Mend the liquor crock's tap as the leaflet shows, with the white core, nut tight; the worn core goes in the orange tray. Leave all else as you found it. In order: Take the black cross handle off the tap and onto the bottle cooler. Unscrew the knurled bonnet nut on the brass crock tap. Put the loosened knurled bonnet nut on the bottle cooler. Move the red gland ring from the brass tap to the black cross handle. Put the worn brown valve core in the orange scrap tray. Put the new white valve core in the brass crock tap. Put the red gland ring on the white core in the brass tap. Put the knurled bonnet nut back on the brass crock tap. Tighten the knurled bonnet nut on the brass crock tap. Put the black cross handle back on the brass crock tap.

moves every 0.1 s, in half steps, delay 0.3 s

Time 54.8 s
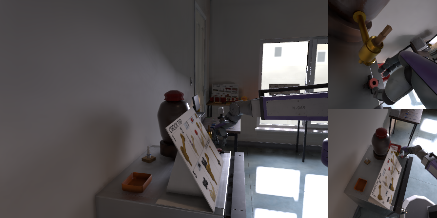C510 R569598550500600500453500588036t515522622i524573623m506573623r492531577l481532569e598545506

hold
Rt500496501i499506501m500495498
Rt500486502i497516500m499485493
Rt500475501i495524497m499472481
Rt500473499i494523495m500472473
Ri495515496m501481477
Rm501491486
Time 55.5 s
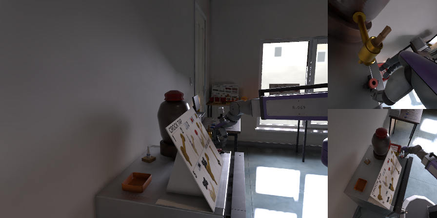C510 R569598550500600500453500588049t515509624i521589623m505557614r492531578l481533570e598545506

Rm501496493
Ri499500500m500498494
R498496499500498500500t500502500i499498501
R492482497500488500500t500505500i499495502m500500498
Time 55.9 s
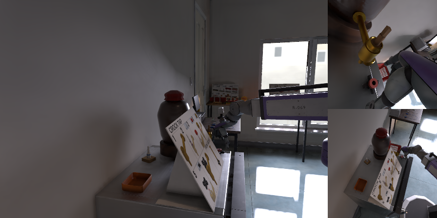C510 R569598550500600500453500588065t515491622i516604619m506537591r492531578l481533570e598545506

R486468495500478500500t500508500i500492502
R480452493500468500500t500510500i500491503
R477442491500462500500t500511500i500491502
R473434490499460502500t500511500i500493502
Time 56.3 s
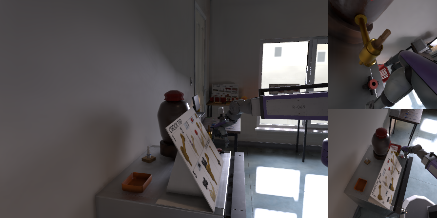C510 R567596549500600500447500585057t515495622i515598620m506536587r492531578l481533570e598542506

R473434490499458502500t500510500i500492501
R473436490497458500500t500508500i500491501
R473436490500458500500t500506500i500490501
R473436490500458500500t500505500i500489500
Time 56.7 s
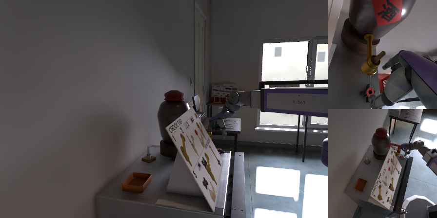C510 R562584548500600500428500569039t515509622i515588622m506536587r492531578l481533570e598533510

R474440489499458502500t500505500i500489500
R476446488497460500500t500505500
R478458489497464500500t500506500i500493500
R484490491498476499500t500507500i500494500
